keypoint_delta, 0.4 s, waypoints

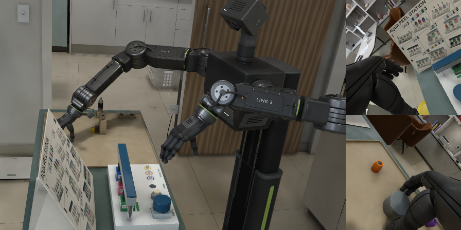R -352 807 1517, 0 100 0, -84 1 -54, 60, tips 13 2 105, 20 75 105, 5 75 105, -8 34 55, -18 33 50. L 78 547 1017, 0 100 0, 91 0 41, 81, tips 13 10 103, 18 -89 104, 3 -90 105, -11 -90 102, -24 -88 86. Base. Camera 836, 4 39 92, 99 -11 0

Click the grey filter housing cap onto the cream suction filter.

R500502500467501478532500520t500516500i500487500m500487500r500500500l500500500 L500500500 B500500500
